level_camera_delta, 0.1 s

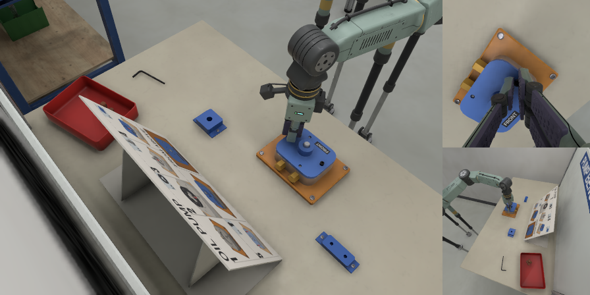R 161 688 518, 0 100 0, 21 0 98, 6. Base. Camera 766, -1 82 57, 100 1 0

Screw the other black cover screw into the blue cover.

R499501500500512500501 B500500500
